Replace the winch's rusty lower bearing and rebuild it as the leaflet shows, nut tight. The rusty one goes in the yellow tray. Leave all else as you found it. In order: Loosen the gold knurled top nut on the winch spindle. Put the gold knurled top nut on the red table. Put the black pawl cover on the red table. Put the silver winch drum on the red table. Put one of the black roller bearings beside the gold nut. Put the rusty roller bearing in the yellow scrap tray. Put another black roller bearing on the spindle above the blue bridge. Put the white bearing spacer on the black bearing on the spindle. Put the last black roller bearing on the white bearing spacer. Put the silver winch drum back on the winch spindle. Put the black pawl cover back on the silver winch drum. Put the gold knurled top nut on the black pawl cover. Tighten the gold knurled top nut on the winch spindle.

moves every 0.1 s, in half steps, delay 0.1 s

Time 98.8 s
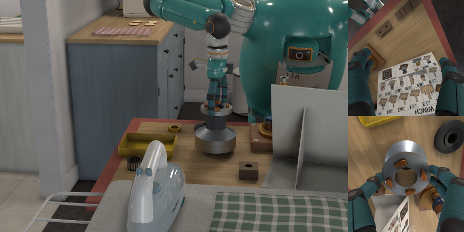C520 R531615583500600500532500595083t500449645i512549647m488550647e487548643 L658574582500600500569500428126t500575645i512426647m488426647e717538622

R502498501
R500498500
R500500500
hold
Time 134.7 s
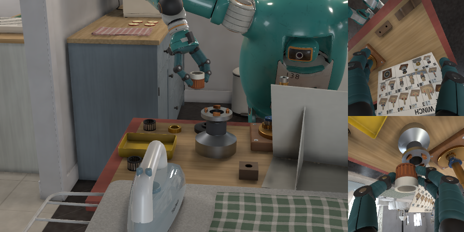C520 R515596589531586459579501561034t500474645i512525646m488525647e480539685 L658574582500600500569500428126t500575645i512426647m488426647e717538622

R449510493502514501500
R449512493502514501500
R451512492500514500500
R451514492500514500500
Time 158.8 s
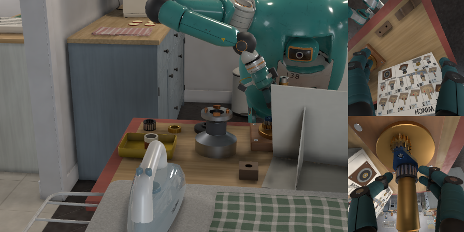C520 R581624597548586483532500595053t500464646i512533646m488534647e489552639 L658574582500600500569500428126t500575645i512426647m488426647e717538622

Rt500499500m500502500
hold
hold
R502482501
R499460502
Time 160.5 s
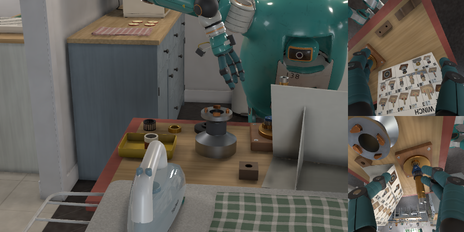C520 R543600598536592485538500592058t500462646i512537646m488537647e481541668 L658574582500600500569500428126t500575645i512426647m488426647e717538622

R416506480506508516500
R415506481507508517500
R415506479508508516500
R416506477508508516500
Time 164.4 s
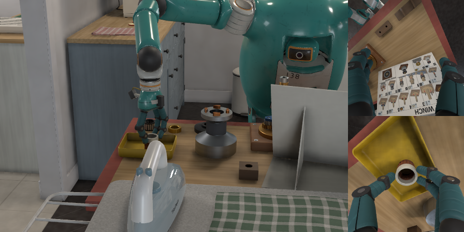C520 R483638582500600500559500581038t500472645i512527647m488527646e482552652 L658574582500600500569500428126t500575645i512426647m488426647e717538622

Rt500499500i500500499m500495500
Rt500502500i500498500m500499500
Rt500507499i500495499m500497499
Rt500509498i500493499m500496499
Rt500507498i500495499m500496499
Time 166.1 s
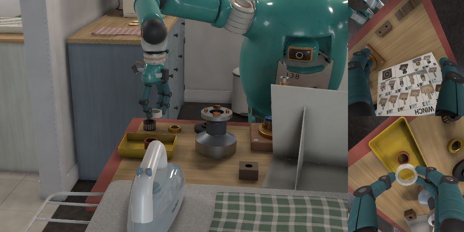C520 R487616583499600500557501582035t500473645i512525647m488525647e482547657 L658574582500600500569500428126t500575645i512426647m488426647e717538622

R553444505501492498500
R554444507500492500500
R557448509500492500500
R562456510501492498500
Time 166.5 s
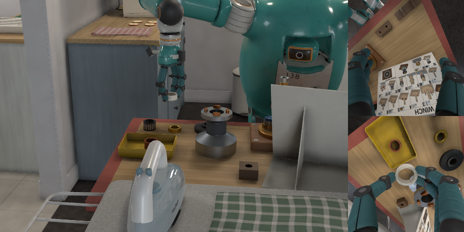C520 R499604585500600499552501585035t500473645i512525647m488525647e482544658 L658574582500600500569500428126t500575645i512426647m488426647e717538622

R569470510501492498500
R575480512500492500500
R578484511502492501500
R579484510501494498500e511494474
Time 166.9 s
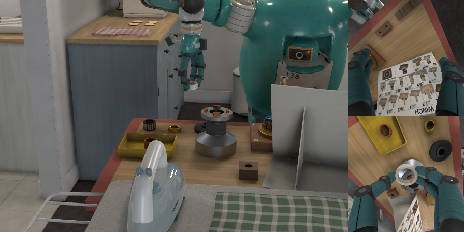C520 R514598588500600499547501588035t500473645i512525647m488524647e483543656 L658574582500600500569500428126t500575645i512426647m488426647e717538622

R577482508501494498500e513488475
R576480510500492500500e512494472
R575484512500492500500e516496467
R572486512501494498500
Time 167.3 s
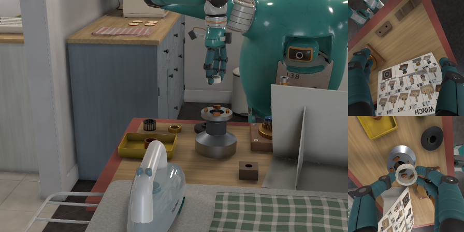C520 R532593590499600499542501591035t500473645i512525647m488524647e486541650 L658574582500600500569500428126t500575645i512426647m488426647e717538622

R575484512501494498500
R579484510500492500500
R576484507500492500500
R575484509501492498500
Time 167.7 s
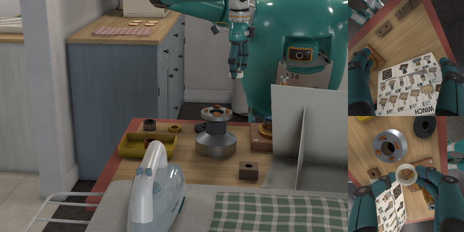C520 R548590592499600500537501593035t500473645i512525647m488524647e491540642 L658574582500600500569500428126t500575645i512426647m488426647e717538622

R575484512501494498500
R577486513500494500500
R578494511e542490454
R578500511501498498500e547490455
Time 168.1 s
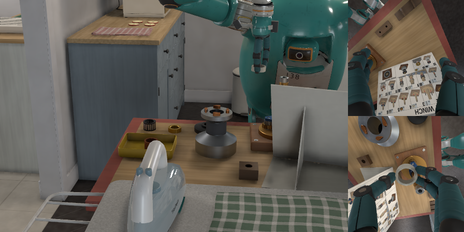C520 R565587595499600500533500594035t500473645i512525647m488524647e498539631 L658574582500600500569500428126t500575645i512426647m488426647e717538622

R578504511e548492456
R573510510e549494459
R547518506e531502473
R519524504
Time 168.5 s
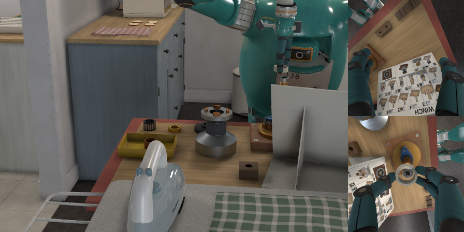C520 R581589597500600500532500595035t500473645i512525647m488524647e509537621 L658574582500600500569500428126t500575645i512426647m488426647e717538622

R503518502
hold
hold
hold
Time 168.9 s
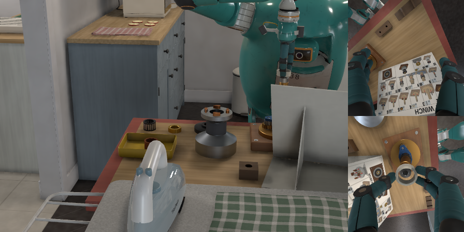C520 R582591598500600500532500595035t500473645i512525647m488524647e511538620 L658574582500600500569500428126t500575645i512426647m488426647e717538622

R501500498
R501502498
R501506498
R501508498
R501508498
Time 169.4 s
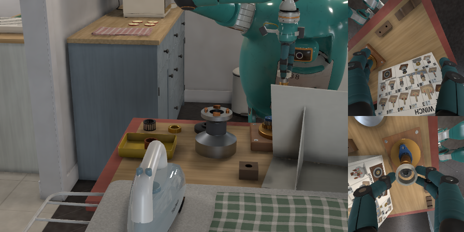C520 R582592597500600500532500595035t500473645i512525647m488524647e511539620 L658574582500600500569500428126t500575645i512426647m488426647e717538622

R498510499
R498510499
R500508500
R500508500
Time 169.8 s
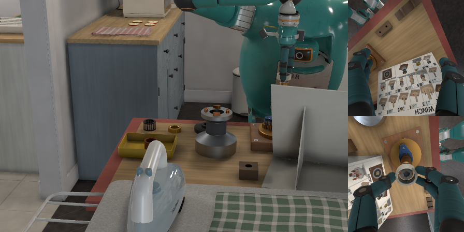C520 R582594597500600500532500595035t500473645i512525647m488524647e511540619 L658574582500600500569500428126t500575645i512426647m488426647e717538622

R501510498
R501510498
R500510500
R499510502
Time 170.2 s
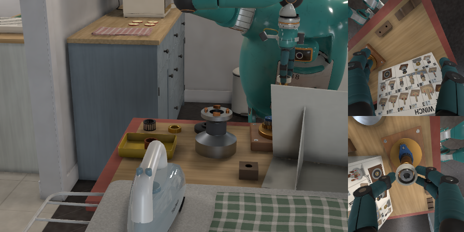C520 R582596597500600500532500595035t500473645i512525647m488524647e511541619 L658574582500600500569500428126t500575645i512426647m488426647e717538622

R499510502
R500510500
R501510498
R501510498
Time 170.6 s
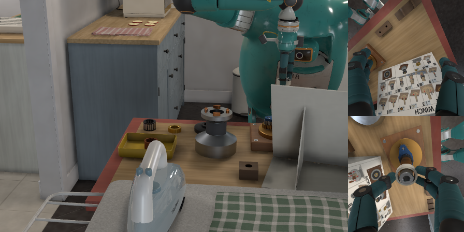C520 R582599597500600500532500595035t500473645i512525647m488524647e511542619 L658574582500600500569500428126t500575645i512426647m488426647e717538622

R500510500
R500510503
R500510503
R500510500
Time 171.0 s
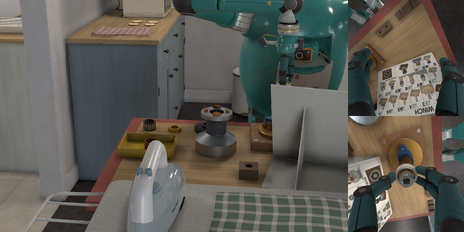C520 R582601597500600500532500595035t500473645i512525647m488524647e511543618 L658574582500600500569500428126t500575645i512426647m488426647e717538622

R500510500
R500510500
R500510500
R500510500
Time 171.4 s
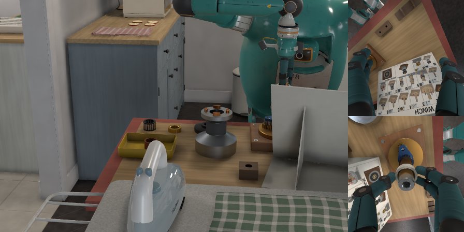C520 R582603597500600500532500595035t500473645i512525647m488524647e511544618 L658574582500600500569500428126t500575645i512426647m488426647e717538622

R500510500
R498510499
R497510500
R499510502
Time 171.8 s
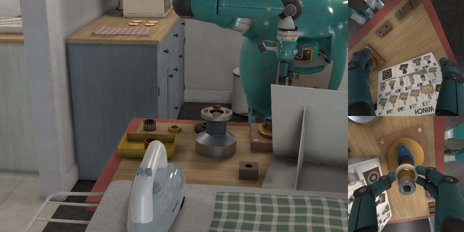C520 R582605597500600500532500595035t500473645i512525647m488524647e510545618 L658574582500600500569500428126t500575645i512426647m488426647e717538622

R500512500
R500512500t500508497m500495498
R500510500
R500510500t500508498
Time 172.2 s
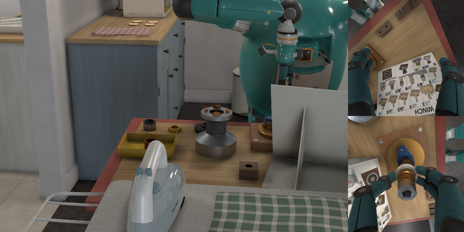C520 R582608597500600500532500595034t500473645i512525647m488524646e510546618 L658574582500600500569500428126t500575645i512426647m488426647e717538622

R500512500
R500512500
R500510500
R500510500
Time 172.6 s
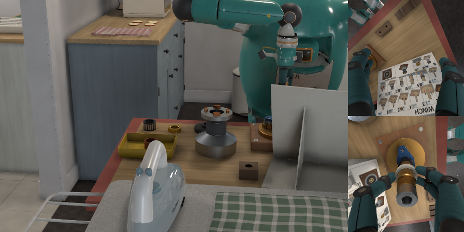C520 R582610597500600500532500595034t500473645i512525647m488524646e510547617 L658574582500600500569500428126t500575645i512426647m488426647e717538622

R500510500
R498510499
R498510499
R497510500
